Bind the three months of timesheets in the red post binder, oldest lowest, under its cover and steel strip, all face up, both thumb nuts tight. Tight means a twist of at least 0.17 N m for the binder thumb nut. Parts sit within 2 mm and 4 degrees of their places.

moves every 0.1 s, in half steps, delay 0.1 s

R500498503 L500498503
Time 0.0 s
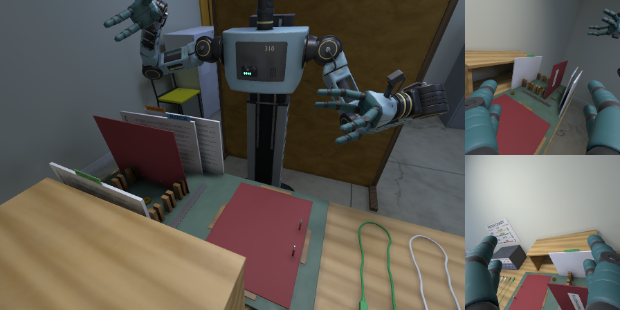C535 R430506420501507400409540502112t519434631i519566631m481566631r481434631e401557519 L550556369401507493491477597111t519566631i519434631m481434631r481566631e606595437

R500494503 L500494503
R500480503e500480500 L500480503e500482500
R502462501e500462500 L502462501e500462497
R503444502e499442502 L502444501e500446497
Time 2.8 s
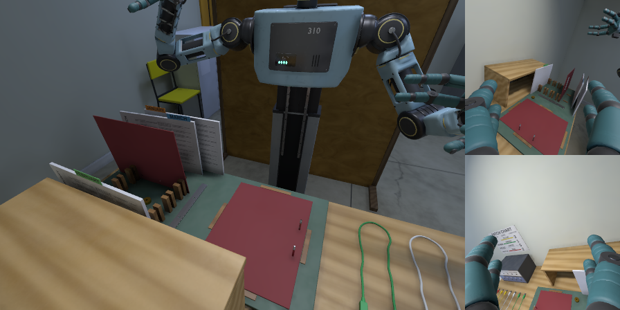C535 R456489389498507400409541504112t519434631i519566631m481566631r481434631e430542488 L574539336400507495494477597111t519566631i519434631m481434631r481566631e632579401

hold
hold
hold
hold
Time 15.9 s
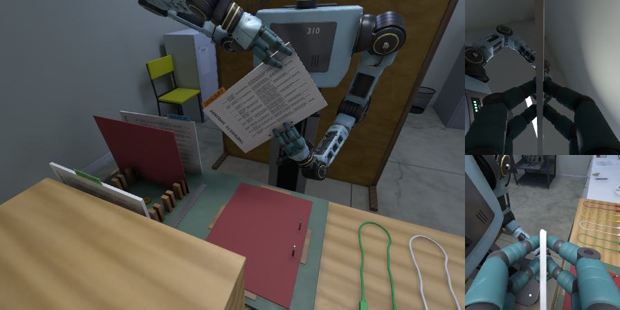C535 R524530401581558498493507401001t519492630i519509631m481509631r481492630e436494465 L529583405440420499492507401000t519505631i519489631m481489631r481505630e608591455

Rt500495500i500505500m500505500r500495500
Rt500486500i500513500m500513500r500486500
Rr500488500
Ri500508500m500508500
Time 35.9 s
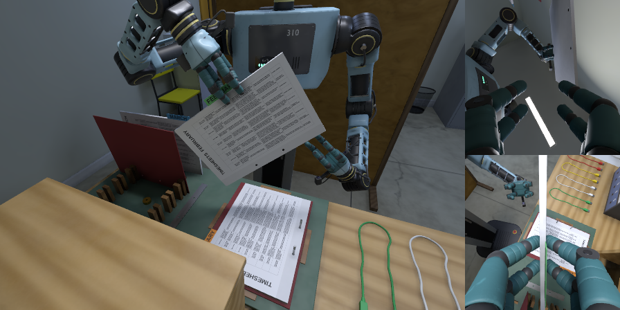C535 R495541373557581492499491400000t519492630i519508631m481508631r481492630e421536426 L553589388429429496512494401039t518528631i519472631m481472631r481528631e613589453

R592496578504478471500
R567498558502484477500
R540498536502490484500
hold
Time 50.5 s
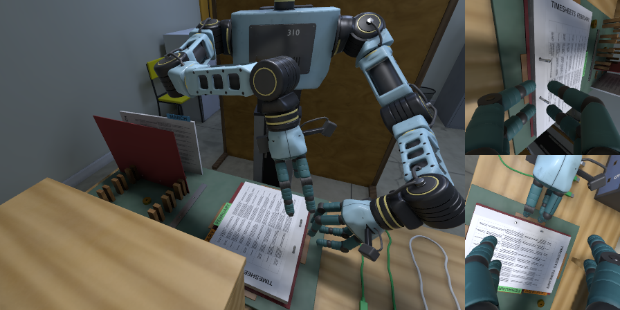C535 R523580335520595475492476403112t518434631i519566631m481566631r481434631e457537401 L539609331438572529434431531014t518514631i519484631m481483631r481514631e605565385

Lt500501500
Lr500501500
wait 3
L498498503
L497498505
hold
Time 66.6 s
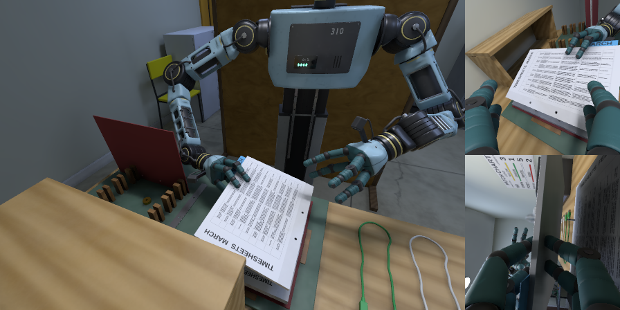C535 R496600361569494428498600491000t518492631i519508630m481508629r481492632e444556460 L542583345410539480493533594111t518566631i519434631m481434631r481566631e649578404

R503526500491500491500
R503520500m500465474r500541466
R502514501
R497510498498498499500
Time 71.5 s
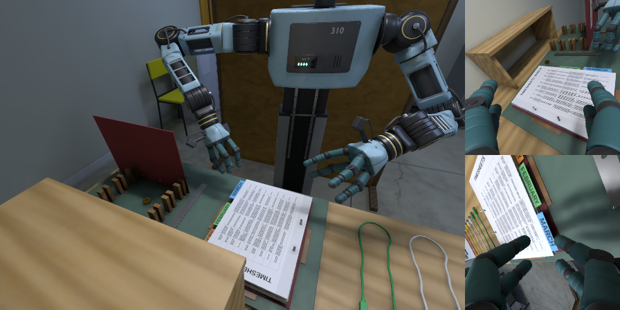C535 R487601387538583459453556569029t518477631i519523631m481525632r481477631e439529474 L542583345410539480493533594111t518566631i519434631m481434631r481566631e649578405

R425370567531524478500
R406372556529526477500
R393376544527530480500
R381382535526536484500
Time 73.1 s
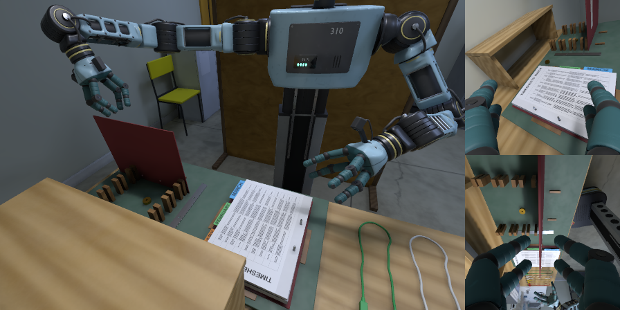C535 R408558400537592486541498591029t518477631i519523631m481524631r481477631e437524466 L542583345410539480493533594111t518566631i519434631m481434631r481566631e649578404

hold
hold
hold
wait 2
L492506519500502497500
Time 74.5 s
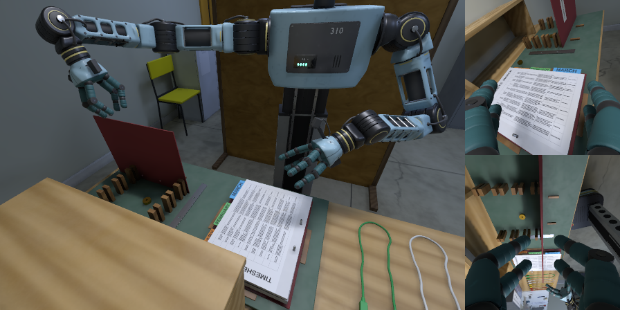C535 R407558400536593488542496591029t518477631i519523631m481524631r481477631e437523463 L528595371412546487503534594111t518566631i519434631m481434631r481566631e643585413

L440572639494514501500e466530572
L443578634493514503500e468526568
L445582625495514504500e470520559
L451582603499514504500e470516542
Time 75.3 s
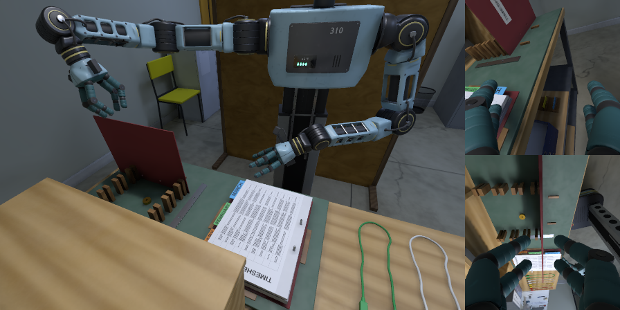C535 R407558400536593488542496591029t518477631i519523631m481524631r481477631e437523463 L510620407410544497515538591111t518566631i519434631m481434631r481566631e634592429

L494510491
L497502490
hold
hold
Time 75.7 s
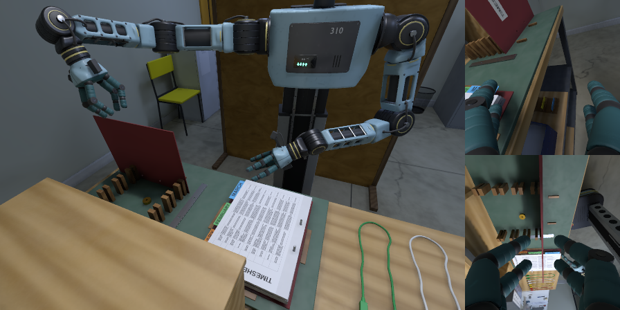C535 R407558400536593488542496591029t518477631i519523631m481524631r481477631e437523463 L509623406410544498516537592111t518566631i519434631m481435632r481566631e632592427

R502498501 L501500498m500498499
hold
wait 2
R507508500 L504496505m500497499
R512520497 L507492507m500496498
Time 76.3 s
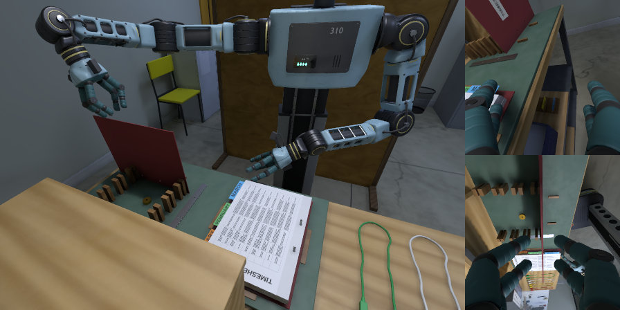C535 R407558400536593488542496591029t518477631i519523631m481524631r481477631e437523462 L508623405410544498516537592111t518566631i519434631m481436632r481566631e632592427

R518534496502500501500 L517480504499498502500
R521542495 L528466498499498504500m500499500
R523548495 L543450474501494506500
R523548495 L556436446501490508500m500501501
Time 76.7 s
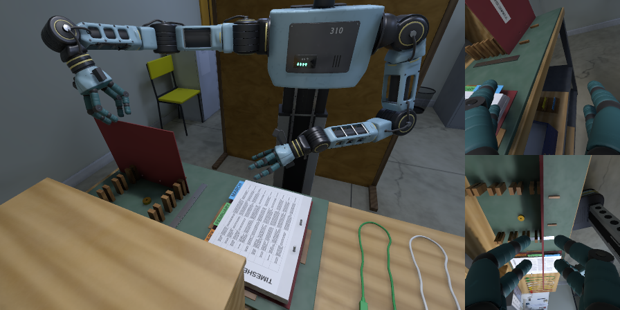C535 R409564399535593489542495591029t518477631i519523631m481524631r481477631e437524464 L511619405410543497515537592111t518566631i519434631m481432630r481566631e634592428

R523548495 L564430418503488510500
R521546495 L569428397503486510500m500501500
R518538496 L570428385506484509500
R514530498t500505500i500495500m500494500r500505500 L571428381506482509500
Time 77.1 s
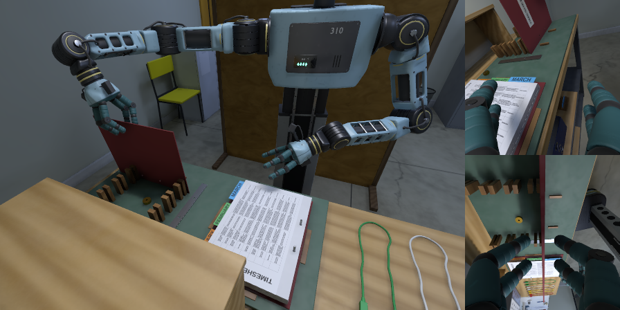C535 R412572398535593489542495591029t518477631i519523631m481524631r481477631e437525466 L521608392409540491507536593111t518566631i519434631m481434631r481566631e642589423

L570430378506482509500e545466458
Rt500505500i500494500m500494500 L572432379504480508500e541466460
Rt500505500i500494500m500494500r500505500 L572430379504480508500e538464464
Rt500505500i500494500m500494500r500505500 L573430380504480508500e536464464
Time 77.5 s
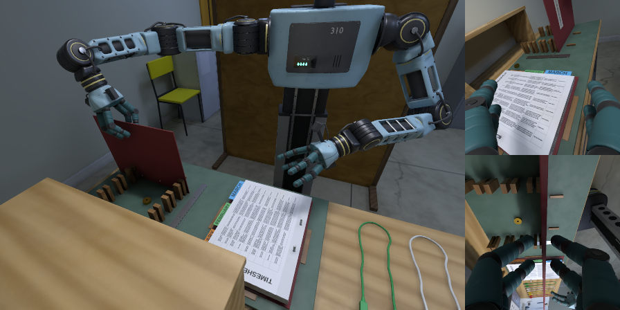C535 R413575397535593488542495591019t518482631i519518631m481518631r481482631e437525467 L532597372408536483496533594111t518566631i519434631m481434631r481566631e650583416

R503498502t500505500i500494500m500494500r500505500 L571434384504480508500e532464466
Rt500505500i500494500m500494500r500505500 L567440393504480508500e527468470
Rt500505500i500494500m500494500r500505500 L555450414504484508500e517476476
Rt500505500i500494500m500494500r500505500 L540462438503488507500
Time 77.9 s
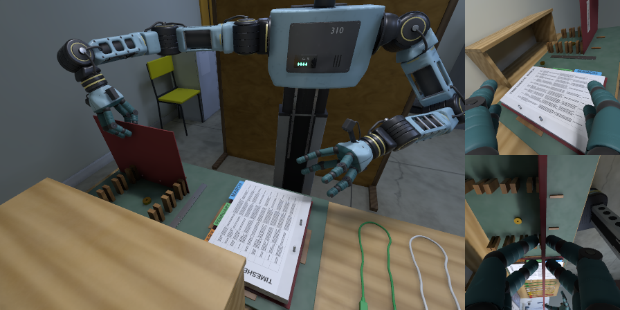C535 R413575397535593488542495591006t518489631i519511631m481511631r481487631e437525467 L543587353409533475484530594111t518566631i519434631m481434631r481566631e656577410

Rt500505500i500494500m500494500r500505500 L524476463
Rt500503500i500499500m500498500r500505500
Rt500502499i500497499m500497499r500501500 L506496495
Rt500512494i500481490m500481490r500516492
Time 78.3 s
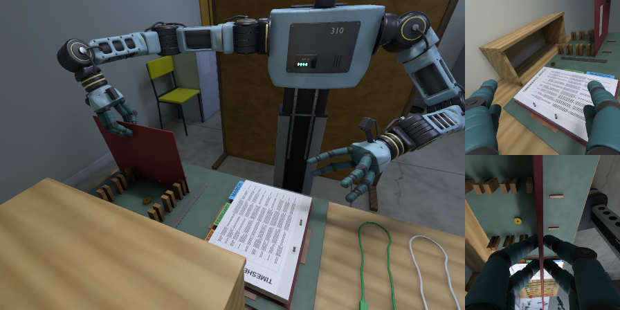C535 R413575397535593488542495591000t518492632i519508632m481508632r481491632e437525467 L546583347409532472480528594111t518566631i519434631m481434631r481566631e657575408

Rt500522487i500466477m500467477r500530480
Rt500529480i500459466m500460466r500539468
R503494502t500528481i500461467m500461467r500538469
R504490505
R507478507
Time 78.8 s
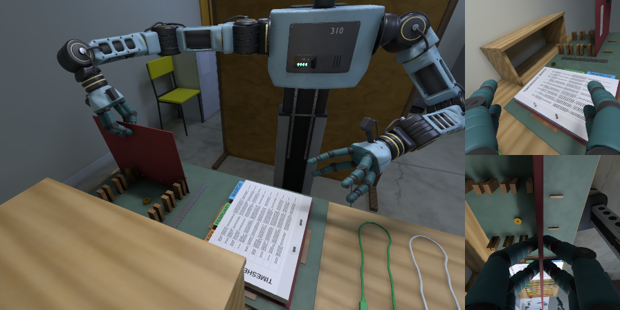C535 R413575397535593489542495591000t518494630i519506631m481505631r481493630e437525467 L546583346410531471480528594111t518566631i519434631m481434631r481566631e657575408

R512462511
R522448514501502498500
R537436514503504495500
R556436508508510486500
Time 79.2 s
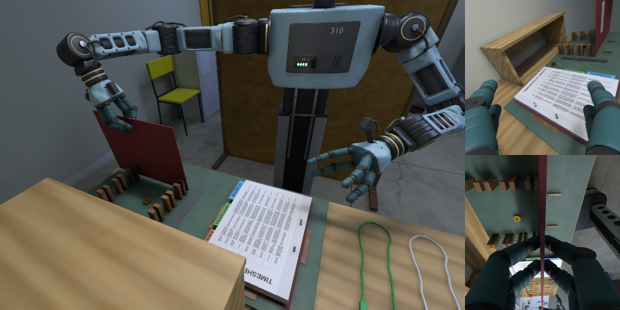C535 R415571398535593488542495590000t518494630i519506631m481505631r481493630e438525469 L546583346410531471480528594111t518566631i519434631m481434631r481566631e657575408

R576444498515516476500
R591460479520522465500
R603480463527528455500
R607498451530532448500
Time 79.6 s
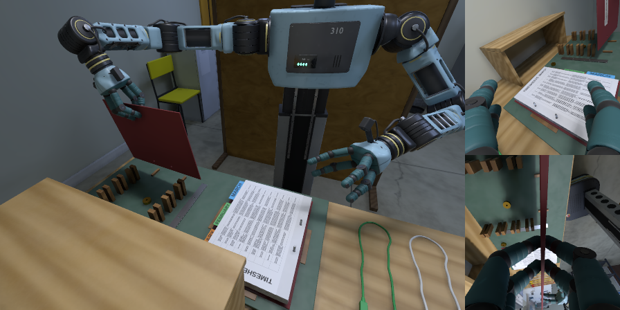C535 R425562398544589491548485586000t518494630i519506631m481505631r481493630e438524470 L546583347410531471480528594111t518566631i519434631m481434631r481566631e657575408

R607510444531536443500
R602520443530536441500
R600526443529536439500
R596532445525536437500
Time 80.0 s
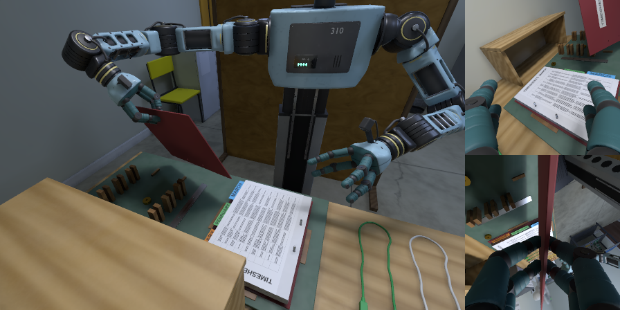C535 R442563389566575494555457572000t518494630i519506631m481505631r481493630e437525463 L546583346410531471480528594111t518566631i519434631m481434631r481566631e657575408

R593538446524538436500e499514470
R591544449521538436500e500518473
R588550452519540435500e501518478
R587556457518542437500t500526483i500461466
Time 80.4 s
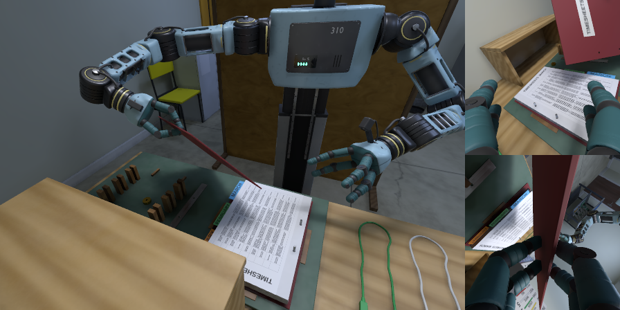C535 R457568380586549487547431554000t518494630i519506631m481506631r481494630e437527458 L546583346410531471480528594111t518566631i519434631m481434631r481566631e657575408

R585560460517546438500
R582564461516548443500
R581568462518552444500
R580572461520554448500
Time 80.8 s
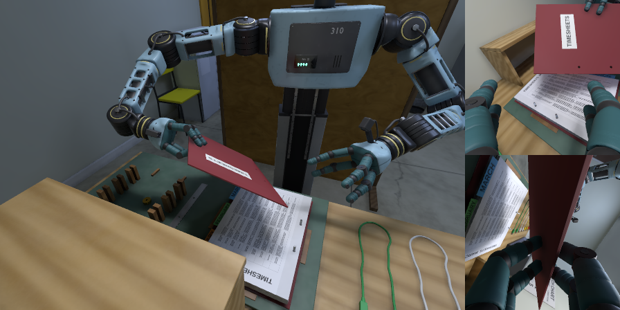C535 R471577372593520470531413538000t518494630i519506631m481506631r481494630e438531456 L546583346410531471480528594111t518566631i519434631m481434631r481566631e657575408

R575578460522554449500
R571578460523552455500
R562574461521550461500
R550564467519542470500
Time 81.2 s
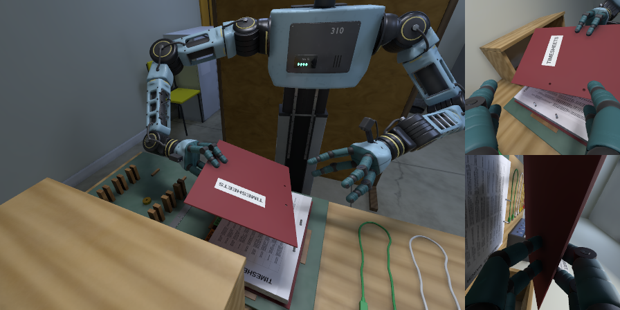C535 R483588365584498445513403522000t518495630i519506631m481506631r481494630e439538452 L546583346410532471480528594111t518566631i519434631m481434631r481566631e657575408

R537550475516532477500t500525484m500460465r500536471
R525534486510520485500
R515518493506512492500
hold
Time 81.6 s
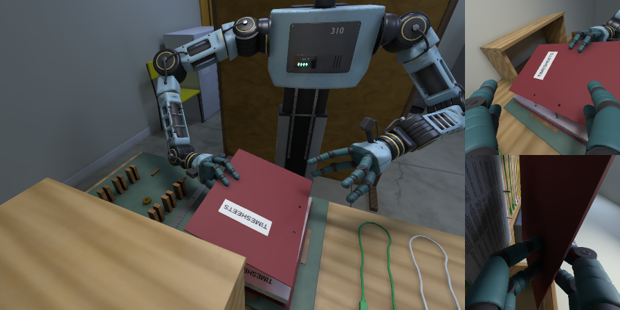C535 R489596359571493430501401512000t518495630i519507631m481506631r481494629e441544449 L546583346410531471480528594111t518566631i519434631m481434631r481566631e657575408

hold
hold
hold
Rt500524485i500459465r500535472
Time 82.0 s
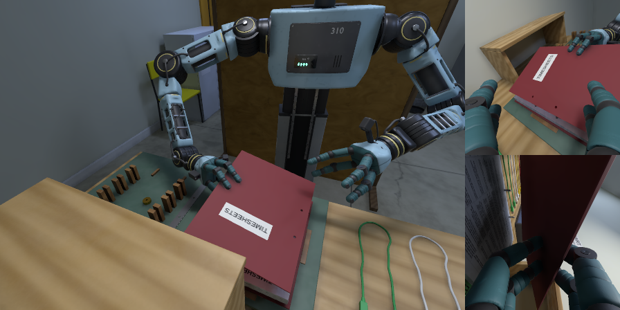C535 R490597359569493428500401510000t518495630i519507631m481506631r481494629e441545449 L546583346410531471480528594111t518566631i519434631m481434631r481566631e657575408

hold
R500500503
hold
hold
R502498501
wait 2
R503500500498500499500
R506506499496500499500
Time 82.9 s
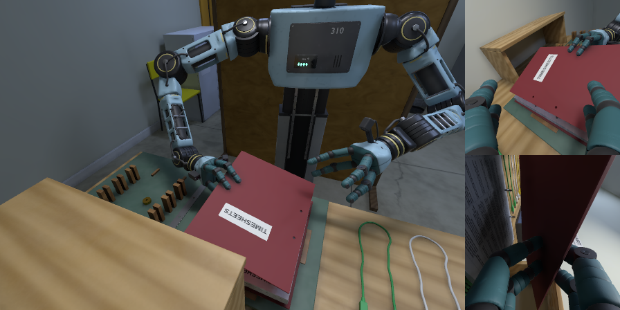C535 R490598359569493428501401510000t518495630i519507631m481506631r481494629e441545449 L546583346410531471480528594111t518566631i519434631m481434631r481566631e657575408

R507514497494498501500
R508520496494498501500i500459464r500535473
R508518496494500501500
R507516497496500502500
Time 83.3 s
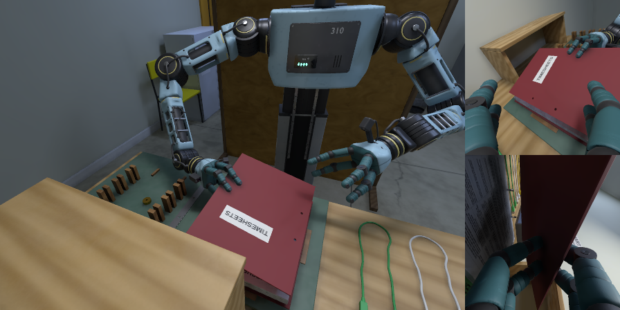C535 R490600358570492429501401512000t518495630i519507631m481506631r481494629e442547447 L546583346410531471480528594111t518566631i519434631m481434631r481566631e657575408

R504512501
R503510502
R499508502
R496508499
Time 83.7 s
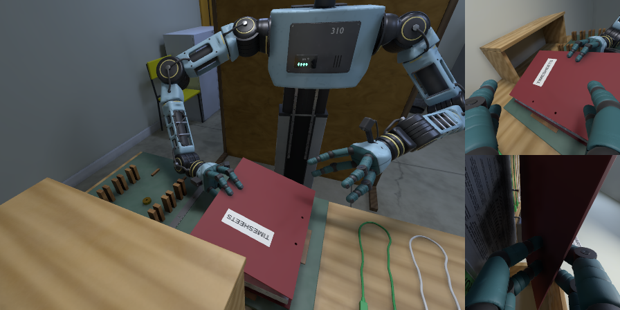C535 R491602358570491429502401514000t518495630i519507631m481506631r481494629e443549446 L546583346410531471480528594111t518566631i519434631m481434631r481566631e657575408

R501506498t500523486i500459463m500460464
R508502499
R513500499
R513498502
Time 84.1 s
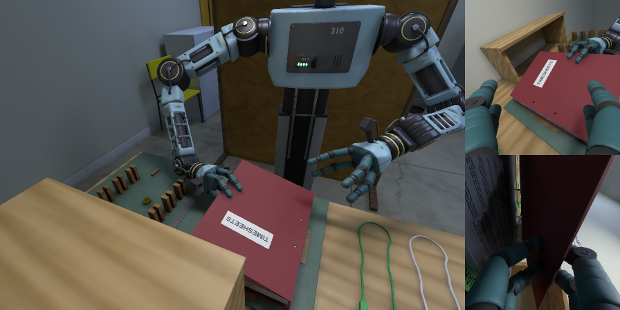C535 R491604357570491429502401514000t518495630i519507631m481506631r481494629e444550445 L546583346410531471480528594111t518566631i519434631m481434631r481566631e657575408

R507500507
R500500510500502500500
R493500507502500501500
R489500502
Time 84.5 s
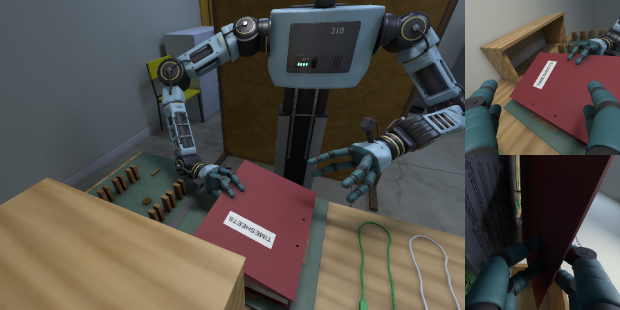C535 R492604358570492429502401514000t518495630i519507631m481506631r481494629e444550445 L546583346410531471480528594111t518566631i519434631m481434631r481566631e657575408

R494502498503498502500
R501504496503500502500
R506506499507502505500
R505508503508502506500
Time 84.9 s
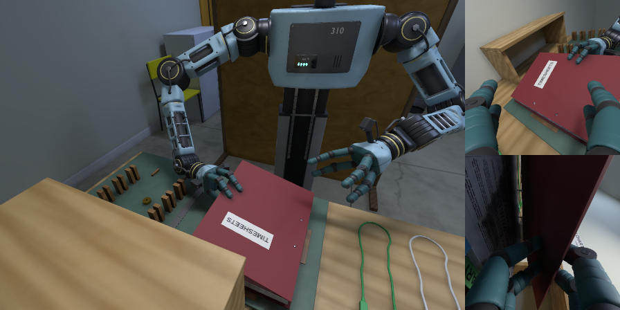C535 R491605357570494429503401512000t518495630i519507631m481506631r481494629e443549445 L546583346410531471480528594111t518566631i519434631m481434631r481566631e657575408

R501510506510502507500
R499512504511502508500t500523487i500458461m500459463r500534474
R499510504510502507500
hold
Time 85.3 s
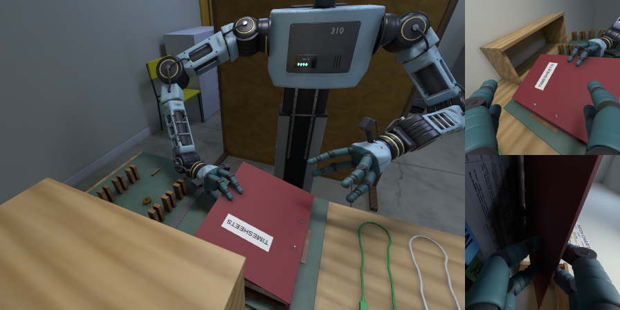C535 R491607358569500428507400507000t518494630i519506631m481506631r481494629e443548446 L546583346410531471480528594111t518566631i519434631m481434631r481566631e657575408

hold
hold
hold
R502498501503500502500t500519489i500464471m500465472r500529480
R500498503508502506500t500508497i500484492m500484492r500512494
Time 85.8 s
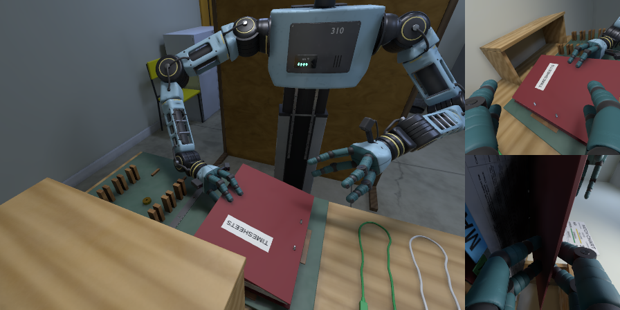C535 R491608358569503427509400504000t518494630i519506631m481506631r481494630e442548447 L546583346410531471480528594111t518566631i519434631m481434631r481566631e657575408

R499500502516502509500t500499500i500501500m500501500r500499500
R498502503525502513500t500497500i500503500m500503500r500497500
R498502503531502515500t500496500i500505500m500505500r500496500
R498506503534502517500t500494500i500507499m500507499r500494500
